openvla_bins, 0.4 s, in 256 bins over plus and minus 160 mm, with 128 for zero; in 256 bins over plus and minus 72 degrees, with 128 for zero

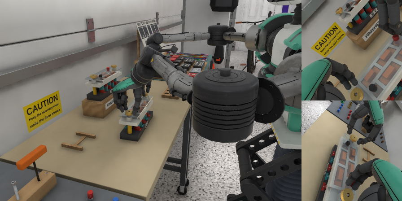R -25 -38 953, -2 93 37, -49 31 -81, 31, tips 15 24 124, 24 70 125, 6 70 125, -10 40 63, -22 40 57. L -74 31 788, -3 92 40, 82 25 -52, 30, tips 15 -24 124, 24 -69 125, 6 -70 125, -10 -41 63, -22 -40 57. Base. Camera 1298, 0 -92 -38

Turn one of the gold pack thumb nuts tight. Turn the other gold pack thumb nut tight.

128 131 129 128 53 96 81 128 128 128 128 128 128 128 128 128 128 128 130 128 128 128 127 131 129 128 56 98 81 128 128 128 128 128 128 128 128 128 128 128 129 128 128 128 128 128 128
